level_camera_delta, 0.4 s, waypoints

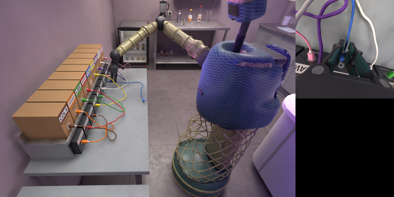R -295 722 1200, -18 98 0, 2 0 -100, 15. Base. Camera 1637, 0 61 79, 100 -1 0

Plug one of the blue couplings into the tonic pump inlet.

R486502493499500501485 B500500500
